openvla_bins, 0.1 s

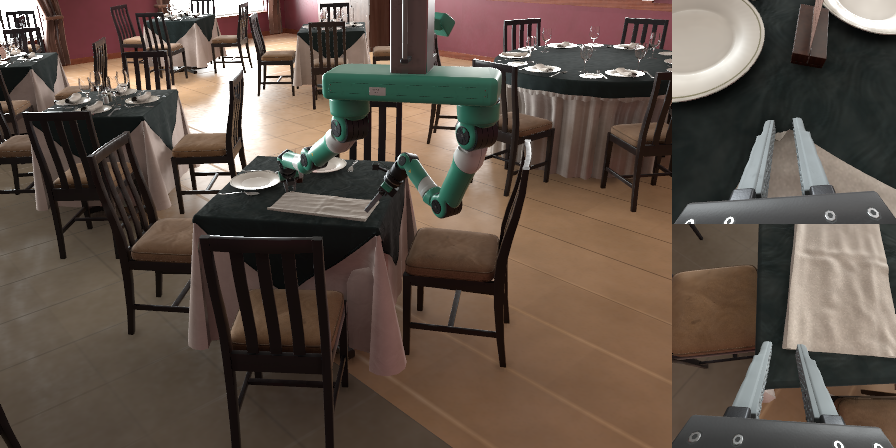R 126 -64 2376, -54 65 53, 34 -41 85, 30. L -196 -153 2708, -1 43 90, 96 -24 12, 22. Base. Camera 1757, -4 -91 -42

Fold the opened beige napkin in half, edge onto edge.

128 128 128 128 128 128 94 130 121 121 127 129 128 82 128 128 128
